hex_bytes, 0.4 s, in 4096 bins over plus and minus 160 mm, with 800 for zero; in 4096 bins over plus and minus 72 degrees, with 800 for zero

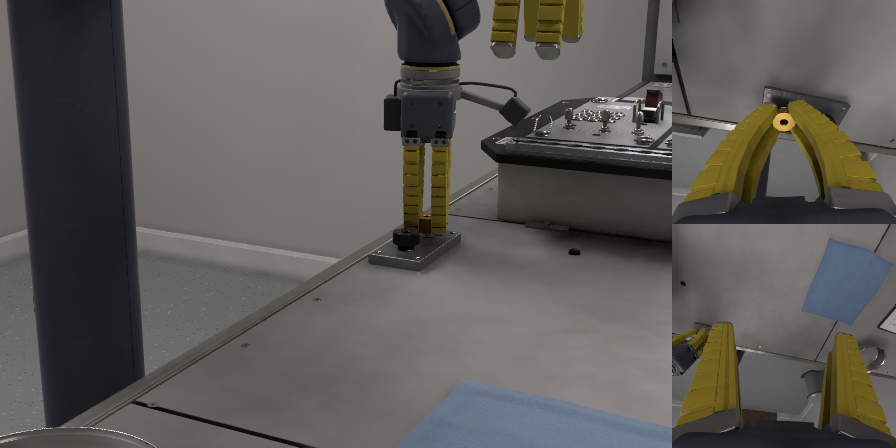R 152 73 735, 0 100 0, -33 0 -94, 110. L 100 299 1048, 0 100 -1, -16 -1 -99, 11. Camera 1103, 0 27 96, 100 0 0

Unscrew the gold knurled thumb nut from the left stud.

8017FF8008008008000028017FF7FC7FE7FA31BFAC
